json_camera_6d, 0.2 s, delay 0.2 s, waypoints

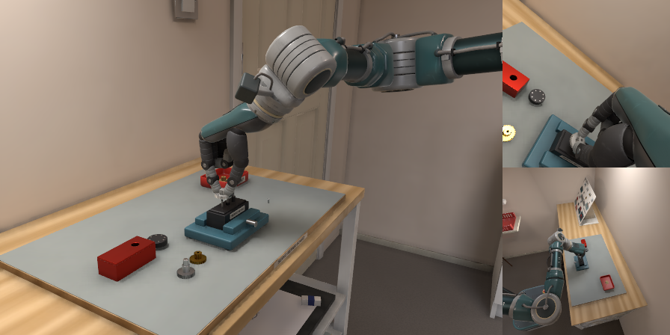R -45 28 652, -6 94 32, -86 -21 46, 0, tips 15 35 124, 17 56 126, 7 44 67, -10 41 60, -22 40 54. Base. Camera 318, 2 -95 -30
{"arm": {"position": [-0.045, 0.028, 0.652], "rotation": [-0.508, 0.251, -0.824, -0.859, -0.214, 0.464], "gripper": 0.000, "thumb": [0.015, 0.035, 0.124], "index": [0.017, 0.056, 0.126], "middle": [0.007, 0.044, 0.067], "ring": [-0.010, 0.041, 0.060], "little": [-0.022, 0.040, 0.054]}, "base": [0.000, 0.000, 0.000]}

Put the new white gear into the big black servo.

{"arm": {"position": [-0.045, 0.031, 0.652], "rotation": [-0.507, 0.250, -0.825, -0.860, -0.218, 0.462], "gripper": 0.000, "thumb": [0.015, 0.039, 0.123], "index": [0.017, 0.051, 0.124], "middle": [0.007, 0.044, 0.066], "ring": [-0.010, 0.042, 0.060], "little": [-0.021, 0.040, 0.054]}, "base": [0.000, 0.000, 0.000]}
